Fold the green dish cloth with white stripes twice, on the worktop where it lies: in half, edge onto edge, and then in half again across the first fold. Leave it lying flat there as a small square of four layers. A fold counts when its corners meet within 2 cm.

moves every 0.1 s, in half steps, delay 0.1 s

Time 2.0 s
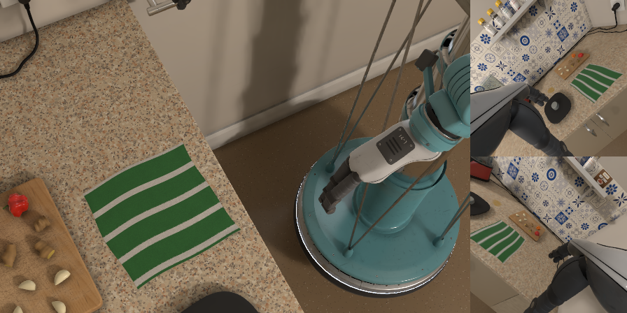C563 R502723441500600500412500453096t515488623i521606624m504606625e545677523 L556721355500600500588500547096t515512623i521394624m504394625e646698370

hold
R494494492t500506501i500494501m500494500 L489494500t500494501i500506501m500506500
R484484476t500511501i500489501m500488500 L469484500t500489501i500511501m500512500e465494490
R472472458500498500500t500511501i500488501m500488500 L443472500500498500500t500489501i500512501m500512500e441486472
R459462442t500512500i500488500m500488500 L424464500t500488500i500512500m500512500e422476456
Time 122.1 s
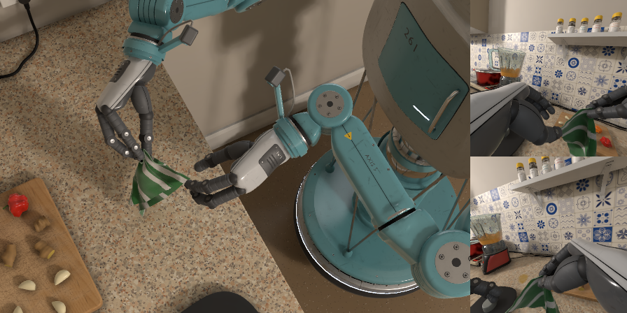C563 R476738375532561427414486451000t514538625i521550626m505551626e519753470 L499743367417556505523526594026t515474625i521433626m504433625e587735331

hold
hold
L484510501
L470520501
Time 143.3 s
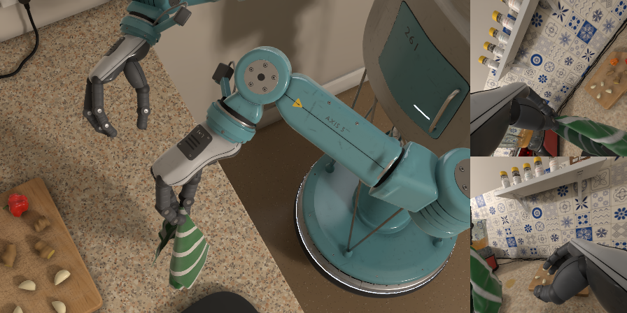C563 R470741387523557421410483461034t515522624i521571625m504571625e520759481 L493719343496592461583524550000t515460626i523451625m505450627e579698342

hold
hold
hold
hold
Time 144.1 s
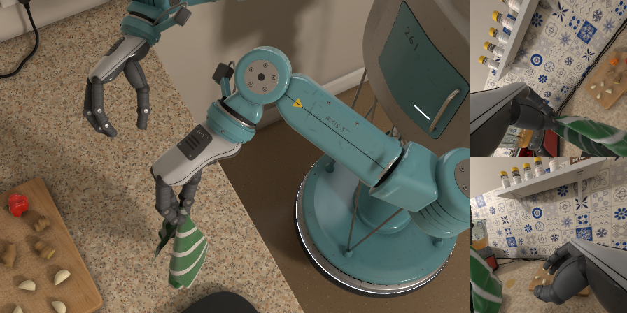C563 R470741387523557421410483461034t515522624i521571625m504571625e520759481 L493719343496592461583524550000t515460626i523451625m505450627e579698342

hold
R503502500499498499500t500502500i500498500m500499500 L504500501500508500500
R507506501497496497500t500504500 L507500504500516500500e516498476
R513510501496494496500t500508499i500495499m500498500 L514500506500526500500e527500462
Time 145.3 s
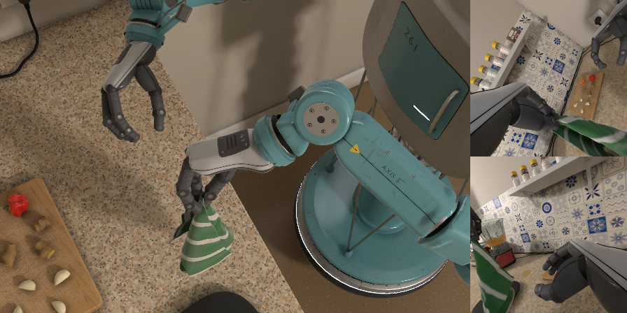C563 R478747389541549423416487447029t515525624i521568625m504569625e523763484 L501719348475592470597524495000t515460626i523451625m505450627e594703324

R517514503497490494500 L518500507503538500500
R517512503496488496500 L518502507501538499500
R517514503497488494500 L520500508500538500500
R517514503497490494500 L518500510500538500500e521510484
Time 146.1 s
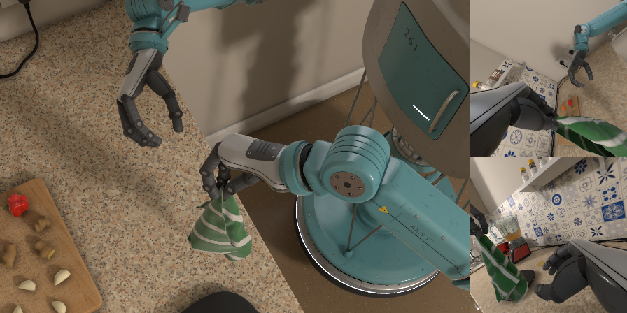C563 R485752390556542428424491435029t515525624i521568625m504569625e525767484 L508719352463592488580524444000t514460626i523451625m505450627e604709317

R517514503496490493500 L517500508500538500500
R517514503499490493500 L518500507500538500500
R514514503499490493500 L517502506500538500500
R516514501497490494500 L516500507500538500500
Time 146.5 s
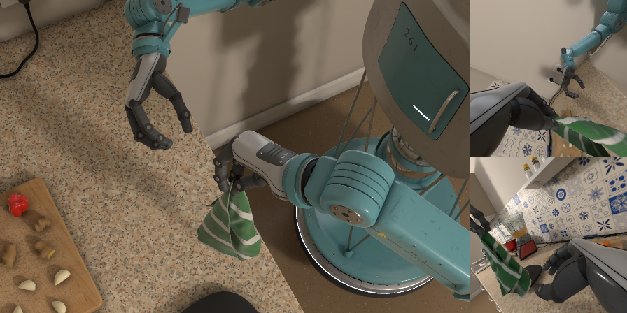C563 R489755391563538432429493430029t515525624i521568625m504569625e526768484 L512719354461592498561524425000t514460626i523451625m505450627e604712316

R517514503497490494500 L517502508500538500500
R514510503499492496500 L513500507500530500500
R508506503499494496500 L508500506501520499500
R503504500
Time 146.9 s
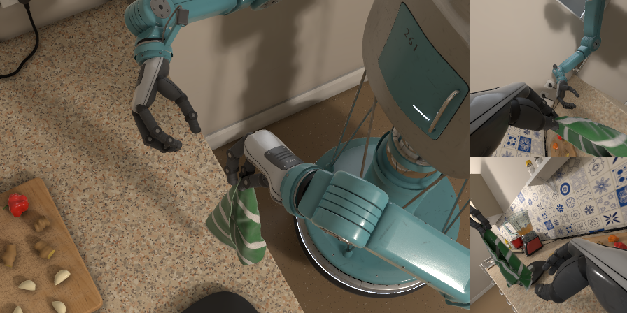C563 R492757392568534435433494426029t515525624i521568625m504569625e527769484 L514719356461592507544525413000t514460626i523451625m505450627e601714318

hold
L500500500499500499500
hold
L500500500
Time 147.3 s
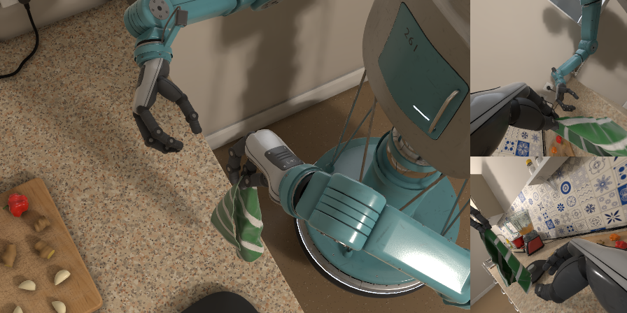C563 R492757392569534435433495426029t515525624i521568625m504569625e527769483 L514719356462592507543524413000t514460626i523451625m505450627e601714318

hold
hold
hold
hold
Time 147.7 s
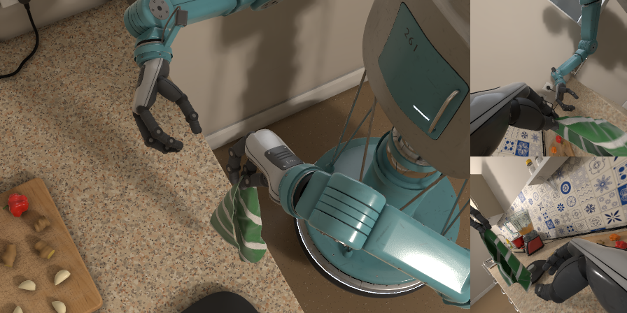C563 R492757392568534435433495426029t515525624i521568625m504569625e527769483 L514719356462592507543524413000t514460626i523451625m505450627e601714318

hold
hold
hold
hold
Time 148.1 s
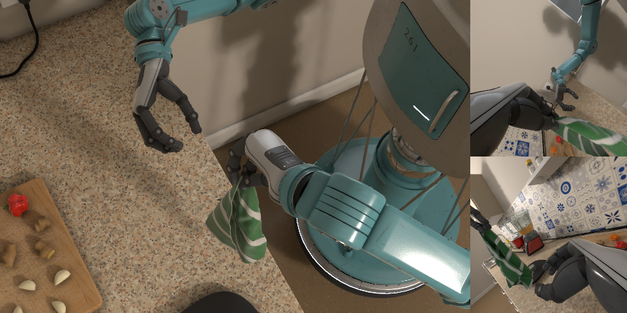C563 R492757392568534435433495426029t515525624i521568625m504569625e527769483 L514719356462592507543524413000t514460626i523451625m505450627e601714318

hold
hold
hold
hold
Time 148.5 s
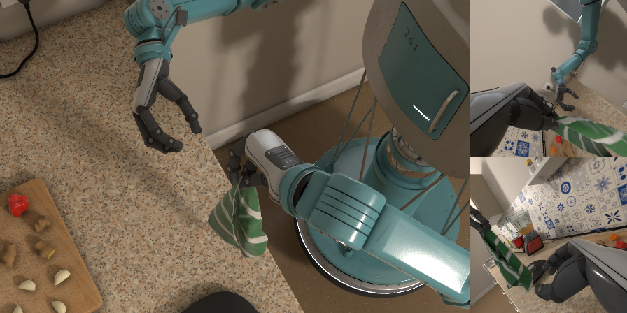C563 R492757392568534435433495426029t515525624i521568625m504569625e527769483 L514719356462592507543524413000t514460626i523451625m505450627e601714318

hold
hold
hold
hold
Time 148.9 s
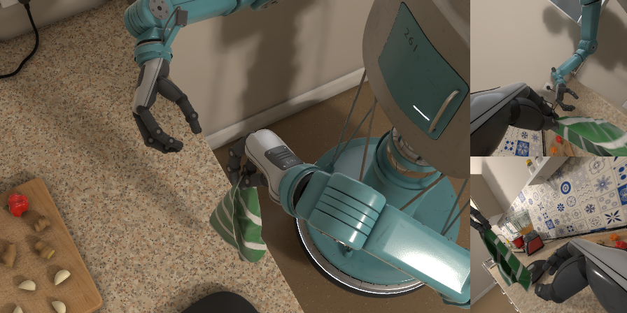C563 R492757392568534435433495426029t515525624i521568625m504569625e527769483 L514719356462592507543524413000t514460626i523451625m505450627e601714318

hold
hold
hold
hold
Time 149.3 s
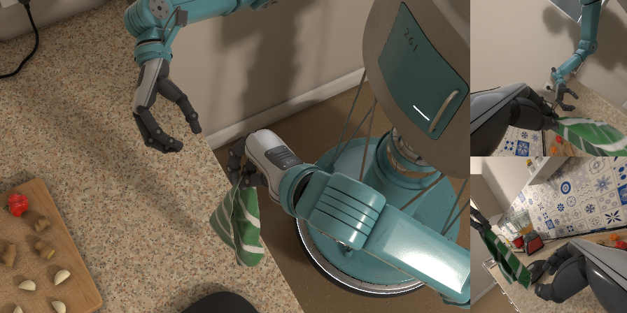C563 R492757392568534435433495426029t515525624i521568625m504569625e527769483 L514719356462592507543524413000t514460626i523451625m505450627e601714318

hold
hold
hold
hold
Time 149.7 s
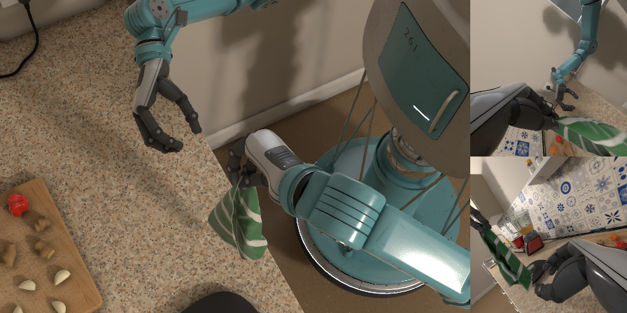C563 R492757392568534435433495426029t515525624i521568625m504569625e527769483 L514719356462592507543524413000t514460626i523451625m505450627e601714318

hold
hold
hold
hold
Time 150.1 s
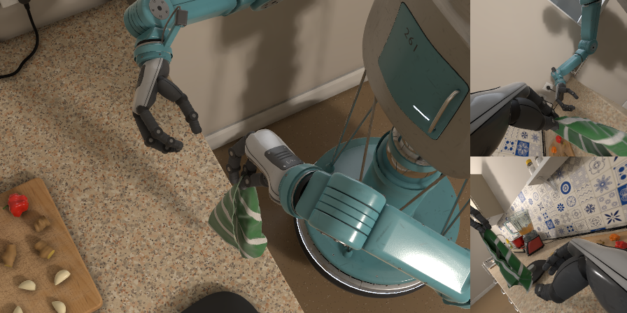C563 R492757392568534435433495426029t515525624i521568625m504569625e527769483 L514719356462592507543524413000t514460626i523451625m505450627e601714318

hold
hold
hold
hold
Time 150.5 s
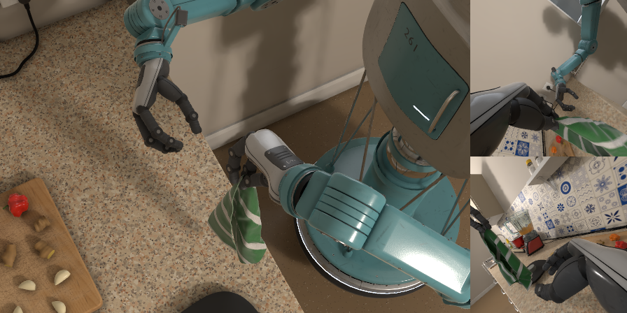C563 R492757392568534435433495426029t515525624i521568625m504569625e527769483 L514719356462592507543524413000t514461626i523451625m505450627e601714318

hold
hold
hold
hold
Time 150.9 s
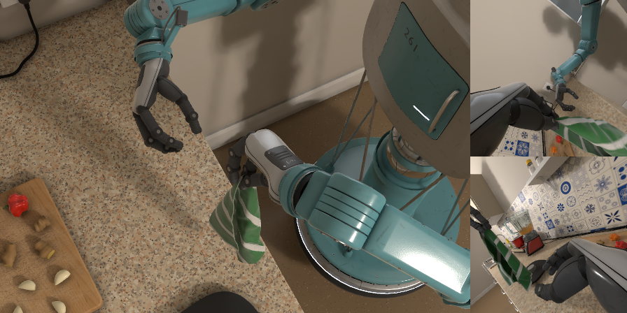C563 R492757392568534435433495426029t515525624i521568625m504569625e527769483 L514719356462592507543524413000t514461626i523451625m505450627e601714318

hold
hold
hold
hold
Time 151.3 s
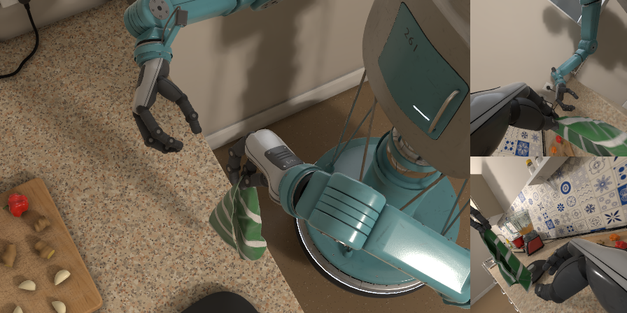C563 R492757392568534435433495426029t515525624i521568625m504569625e527769483 L514719356462592507543524413000t514461626i523451625m505450627e601714318

hold
hold
hold
hold
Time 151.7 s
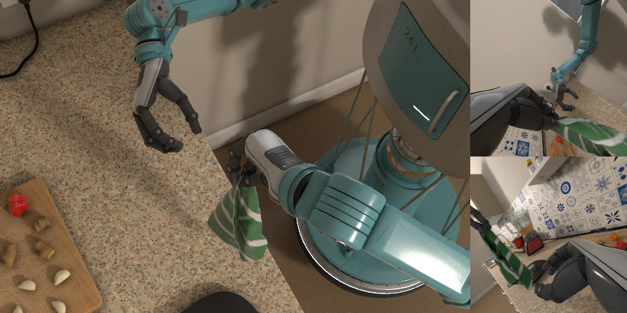C563 R492757392568534435433495426029t515525624i521568625m504569625e527769483 L514719356462592507543524413000t514461626i523451625m505450627e601714318

hold
hold
hold
hold
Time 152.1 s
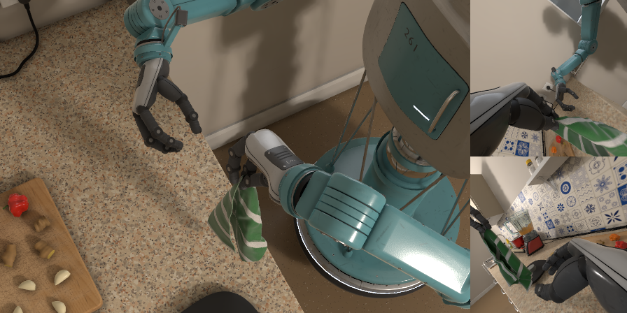C563 R492757392568534435433495426029t515525624i521568625m504569625e527769483 L514719356462592507543524413000t514461626i523451625m505450627e601714318

hold
hold
hold
hold
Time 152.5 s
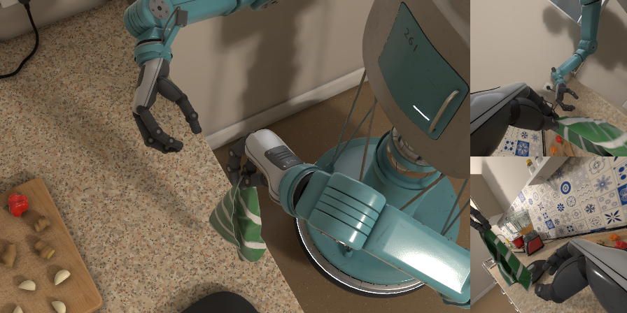C563 R492757392568534435433495426029t515525624i521568625m504569625e527769483 L514719356462592507543524413000t514461626i523451625m505450627e601714318

hold
hold
hold
hold
